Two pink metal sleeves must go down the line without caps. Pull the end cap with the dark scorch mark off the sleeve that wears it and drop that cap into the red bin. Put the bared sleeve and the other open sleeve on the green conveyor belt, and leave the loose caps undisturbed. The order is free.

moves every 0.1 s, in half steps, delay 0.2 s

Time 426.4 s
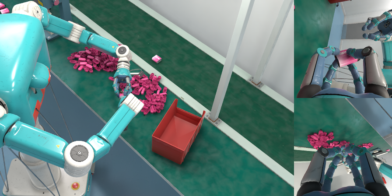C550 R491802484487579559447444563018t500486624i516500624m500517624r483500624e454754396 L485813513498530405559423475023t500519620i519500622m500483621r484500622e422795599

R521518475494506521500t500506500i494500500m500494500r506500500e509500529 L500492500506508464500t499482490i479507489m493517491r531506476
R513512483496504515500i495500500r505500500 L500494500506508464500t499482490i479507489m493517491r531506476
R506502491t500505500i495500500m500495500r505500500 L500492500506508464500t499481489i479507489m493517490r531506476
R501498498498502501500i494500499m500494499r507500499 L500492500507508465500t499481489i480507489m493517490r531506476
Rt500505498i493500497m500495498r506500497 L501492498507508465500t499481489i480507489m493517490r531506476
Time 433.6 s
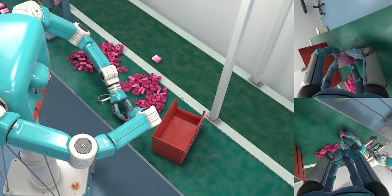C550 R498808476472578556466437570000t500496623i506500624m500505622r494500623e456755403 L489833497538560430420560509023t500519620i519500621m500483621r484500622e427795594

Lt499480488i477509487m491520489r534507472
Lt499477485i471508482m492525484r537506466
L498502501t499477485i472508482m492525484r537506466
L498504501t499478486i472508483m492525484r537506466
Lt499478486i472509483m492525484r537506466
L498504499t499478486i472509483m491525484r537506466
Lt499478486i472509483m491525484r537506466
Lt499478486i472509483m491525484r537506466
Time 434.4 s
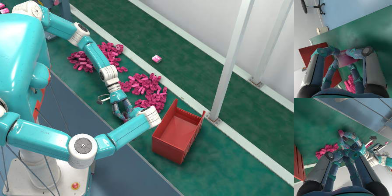C550 R498808476472578556466437570000t500496623i506500624m500505622r494500623e456755403 L489833497538560430421560509022t500519620i518500621m500483621r484500622e427795594

Lt499478486i472509483m491525484r537506465
L498506499t499478486i472509483m491525484r537506465
L498508499t499478486i472509483m491525484r537506465
Lt499478486i473509483m491525484r537506465
Lt499478486i473509483m491524484r537506465
Lt499478486i473509483m491524484r537506465
Lt499478486i473509483m491524484r537506465
R499500502 Lt499478486i473509483m491524484r537506465
R493514511 Lt499478487i473509484m491524485r537506466
R487530519 Lt499478487i473509484m491524485r537506466
R485538525501502498500 Lt499478486i473509484m491524485r537506465
R484540527 Lt499478486i473509484m491524485r537506465
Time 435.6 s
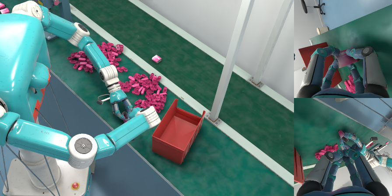C550 R497811478472578556466437570000t500496623i506500624m500505622r494500623e456756404 L489833497538560430421560508022t500519620i518500621m500483621r484500622e427795594

R484540527 Lt499478486i473509484m491524485r537506465
R484538527501502498500 Lt499478486i473509484m491524485r537506465
R485536525 Lt499478486i473510484m491524485r537506465
R485530523 Lt498478486i473510484m491524485r537506465
R492516512 Lt498478486i473510484m490524485r537506465
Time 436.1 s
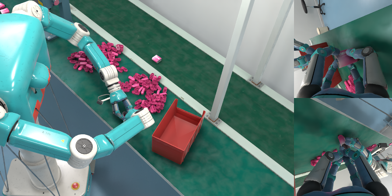C550 R493823485474578557466438570000t500496623i506500624m500505622r494500623e454763408 L489833497538560429421560508022t500519620i518500621m500483621r484500622e427795594

R497504503 Lt498478486i473510484m490524485r537506465
Lt498478486i474510484m490524485r537506465
Lt498478486i474510484m490524485r537506465
Lt498478486i474510484m490524485r537506465
R500500500 Lt498478486i474510484m490524485r537507465
R499504502 Lt498478486i474510484m490523485r537507465
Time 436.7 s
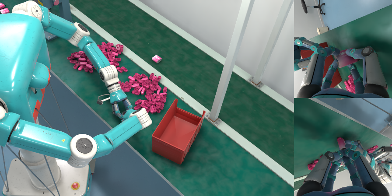C550 R491826487474578557466438570000t500496623i506500624m500505622r494500623e453766410 L489833497538560430421560508022t500519620i518500621m500483621r484500622e427795594

R499506504 Lt498478486i474510484m490523485r537507465
R497506503 Lt498478486i474510484m490523485r537507465
R497504503 Lt498478486i474510485m490523486r537507465
R499504504e501496504 Lt498478486i474510485m490523486r537507465
R499502502 Lt498478486i474510485m490523486r537507465
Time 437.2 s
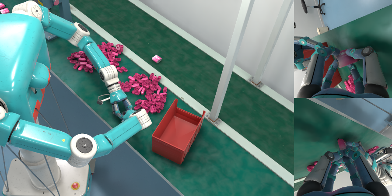C550 R491828488474578557466438570000t500496623i506500624m500505622r494500623e453767411 L489833497538560429421560508022t500519620i518500621m500483621r484500622e427795594

Lt498478487i474510485m490523486r537507465
Lt498478486i474510485m490523486r537507465
Lt498478486i474510485m490523486r537507465
Lt498478486i474510485m490523486r537507465
Lt498478486i474510485m490523486r537507465
R500498500 Lt498478486i475511485m490523486r537507465
R499500502 Lt498478486i475511485m489523486r537507465
Lt498478486i475511485m489523486r537507465
R500500500 Lt498478486i475511485m489523486r537507464
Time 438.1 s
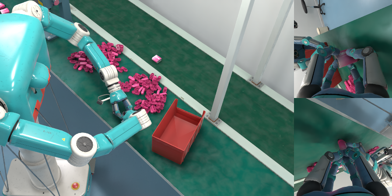C550 R491829488474578557466438570000t500496623i506500624m500505622r494500623e453767412 L489833497538560430421560508022t500519620i518500621m500483621r484500622e427795594

Lt498478486i475511485m489523486r537507464
Lt498478486i475511485m489523486r537507464
Lt498478486i475511485m489523486r537507464
Lt498478486i475511485m489522486r537507464
R498500501 Lt498478486i475511485m489522486r537507464
Lt498478486i475511485m489522486r537507464
Lt498478486i475511485m489522486r537507464
Lt498478486i475511485m489522486r537507464
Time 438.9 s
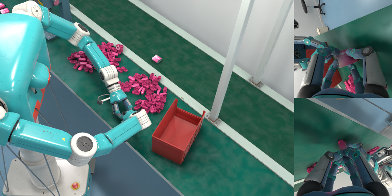C550 R491830489474578557466438570000t500496623i506500624m500505622r494500623e453767412 L489833497538560429421560508022t500519620i518500621m500483621r484500622e427795594

Lt498478486i475511485m489522486r537507464
Lt498478486i475511485m489522486r537507464
R500498500 Lt498478486i475511485m489522486r537507464
R500502500 Lt498478486i475511485m489522486r537507464
Lt498478486i475511485m489522486r537507464
Lt498478486i475511486m489522486r537507464
Lt498478486i475511486m489522486r537507464
Lt498478486i475511485m489522486r537507464
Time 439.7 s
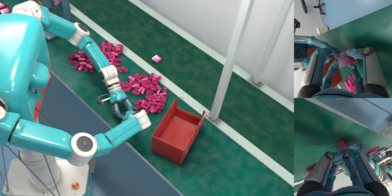C550 R491831489474578557466438570000t500496623i506500624m500505622r494500623e453768413 L489833497538560429421560508022t500519620i518500621m500483621r484500622e427795594

Lt498478486i475511485m489522486r537507464
R500498500 Lt498478486i475511485m489522486r537507464
R499500502 Lt498478486i475511486m489522486r537507464
R499502502 Lt498478486i475511486m489522486r537507464
Lt498478486i475511486m489522486r537507464
Lt498478486i475511486m489522486r537507464
Lt498478486i475511485m489522486r537507464
Lt498478486i475511485m489522486r537507464
R498498501 Lt498478486i475511486m489522486r537507464
R498500501 Lt498478486i475511486m489522486r537507464
R498502501 Lt498478486i475511486m489522486r537507464
L498508499t498478486i475511486m489522486r537507464
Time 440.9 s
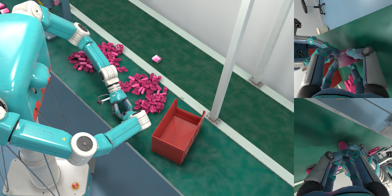C550 R491831489474578557466438570000t500496623i506500624m500504622r494500623e453768413 L489833497538560429421560508022t500519620i518500621m500483620r484500622e427795594

Lt498478486i475511486m489522486r537507464
Lt498478486i475511486m489522486r537507464
Lt498478486i475511486m489522486r537507464
R498502501 Lt498478486i475511486m489522486r537507464
R497504503 L498510499t498478486i475511486m489522486r537507464
R497506503 L498512501t498478486i475511486m489522486r537507464
R495508505 L499514502501500502500t498478486i475511486m489522486r537507464
Lt498478486i475511486m489522486r537507464
R497502505502500501500 Lt498478486i475511486m489522487r537507465
Lt498478486i475511486m489522487r537507465
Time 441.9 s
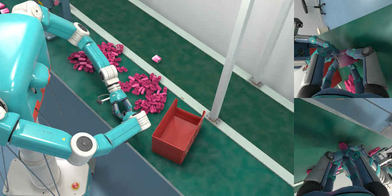C550 R491832489474578557466438570000t500496623i506500624m500504622r494500623e453769413 L489834498538559429421560508022t500519620i518500621m500483620r484500622e427795594

Lt498478486i475511486m489522487r537507465
Lt498478486i475511486m489522487r537507465
R497502505 Lt498478486i475511486m489522487r537507465
R495504505 L500516500t498478486i475511486m489522487r537507465
R494508507 L499518502t498478486i475511486m489522487r537507465
R494510507 Lt500478487i464500473m500532475r536500470
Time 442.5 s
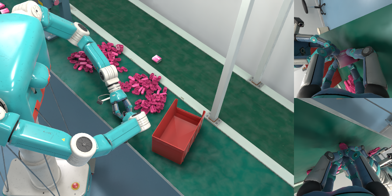C550 R491833489475578557466437570000t500496623i506500624m500504622r494500623e452769413 L489834498538559429421560508022t500519620i518500621m500483620r484500622e427795594

L499520502
R498502508
hold
hold
R502498501
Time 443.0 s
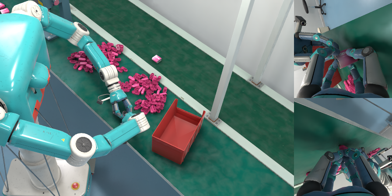C550 R490834489474578557466437570000t500496623i506500624m500504622r494500623e452770414 L489834498538559429421561508022t500519620i518500621m500483620r484500622e426795595

R505494495
R508486494
R506478491
R504476493
R505474495
R503474497
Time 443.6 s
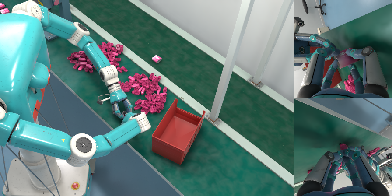C550 R491832488474578557466437570000t500496623i506500624m500504622r494500623e452769412 L489834498538559429421560508022t500519620i518500621m500483620r484500622e427795595

R502474499
R502476501
R499480502
R499488502
R499494502
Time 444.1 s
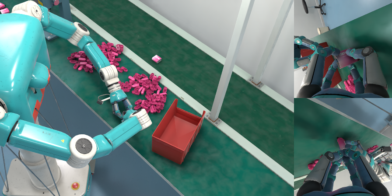C550 R491826487474578557466437570000t500496623i506500624m500504622r494500623e453766410 L489834498538559429421560508022t500519620i518500621m500483620r484500622e427795594

hold
hold
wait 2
R502500499
hold
R502500501
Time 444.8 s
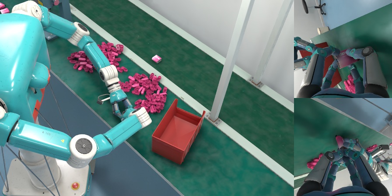C550 R491824488474578557466437570000t500496623i506500624m500504622r494500623e453765409 L489834498538559429421560508022t500519620i518500621m500483620r484500622e427795594

hold
hold
hold
R501502504
R499508510
R497510510
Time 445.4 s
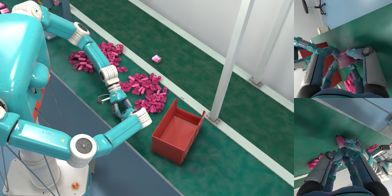C550 R491825488474578557466437570000t500496623i506500624m500504622r494500623e453766410 L489834498538559429421560508022t500519620i518500621m500483620r484500622e427795594

R498510506
R498512506
R501510504
R501506502
hold
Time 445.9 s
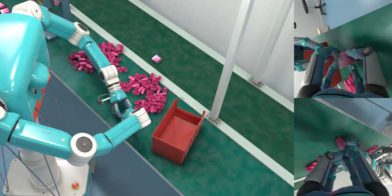C550 R491828490474578557466437570000t500496623i506500624m500504622r494500623e453767412 L489834498538559429421560508022t500519620i518500621m500483620r484500622e427795594

hold
hold
hold
R502502501
hold
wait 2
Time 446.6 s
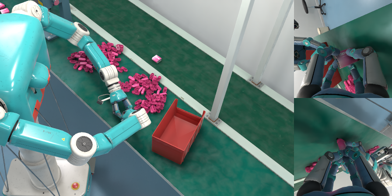C550 R491829490474578557466437570000t500496623i506500624m500504622r494500623e453768413 L489834498538559429421560508022t500519620i518500621m500483620r484500622e427795594

R500500500
R500502500
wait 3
R500500500
R499502502
hold
Rr538500462
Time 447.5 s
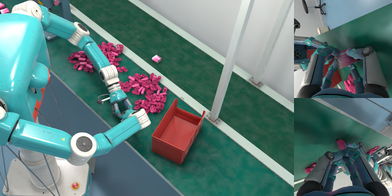C550 R491830490474578557466437570000t500496623i506500624m500504622r494500623e453768413 L489834498538559429421560508022t500519620i518500621m500483620r484500622e427795594

hold
hold
R499504502
R499506502e503496505
hold
hold
R499506502
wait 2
R497508503t500526478i464500466m500468470r534500468
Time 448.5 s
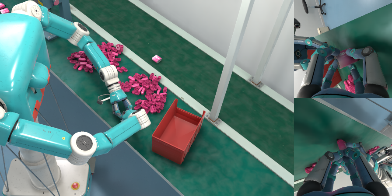C550 R491830490474578558466437570000t500496623i506500624m500504622r494500623e453768414 L489834498538559429421560508022t500519620i518500621m500483620r484500622e427794594

R497510505t500523483i468500473m500472476r530500475
R495512505t500519487i473500480m500476483r526500482 L499520502
R492514506t500515490i478500485m500482488r520500487
Rt500511494i484500491m500487493r515500492
Rt500508496i489500494m500492496r510500494
hold
Rr511500494
hold
R495516505 L499522502
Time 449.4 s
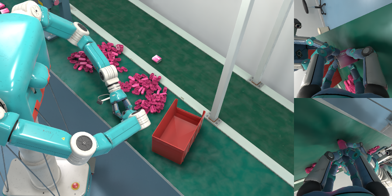C550 R491831491475577558466437570000t500495624i507500625m500505621r492500624e453768414 L489834498538559429421561508022t500519620i518500621m500483620r484500622e426794595

R494518507 L499524502
R492522506m500492497
R492524506 L499526502
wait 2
R492524508
R492526508 L499528502
hold
L501530502
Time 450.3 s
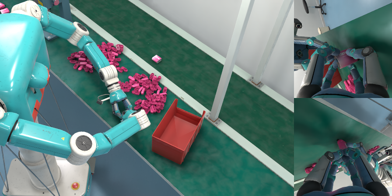C550 R491831491475577558466436569000t500495624i507500625m500505621r492500624e453768414 L489834498538558429421561508022t500519620i518500621m500483620r484500622e426794595

R492528508
hold
hold
L499528502
L498528501
R490528508 L496528499
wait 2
R492528508 L498528501
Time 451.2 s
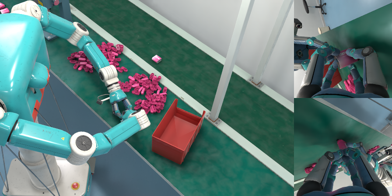C550 R491831491475577559466436569000t500495624i507500625m500505621r492500624e453768414 L489834498539558429421561508022t500519620i518500621m500483620r484500622e426795595

L501528502
R494526509 L503528505
L505528505
hold
hold
R494520507
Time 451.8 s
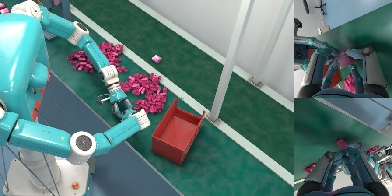C550 R491831491475577559466436569000t500495624i507500625m500505621r492500624e453768414 L489834498538558428421561508022t500519620i518500621m500483620r484500622e426794595

R497514503
R499508502
R500500500
R501494498 L503526505
R503486497 L501522504
R503478497 L501518504
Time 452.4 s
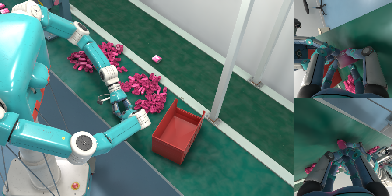C550 R491830491474578558466437570000t500495624i508500625m500505622r492500624e453768414 L489834498538558428421561508022t500519620i518500621m500483620r484500622e427794595

R504476493i487500492m500491495r513500493 L499514504
R507472489t500510494i485500491m500490494r514500492 L499510504
R509466484t500511493i484500490m500488493r515500491 L499508504
R511452474t500512493i483500490m500487493r516500490 L499506504
R517438461t500513493i481500489m500486492r518500490
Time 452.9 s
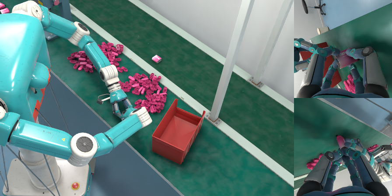C550 R492824489474578557466437570000t500495624i508500625m500505622r492500624e454765411 L489834498537559429420560508022t500519620i518500621m500483620r484500622e427794595

R518428455t500514492i480500488m500485491r519500489e508456463
R518428457t500515491i479500486m500484489r520500487
R514440464i478500485m500483488r521500486
R511456474t500516490i477500484m500482488r522500485
R506476487t500517489i476500483m500481487r523500484
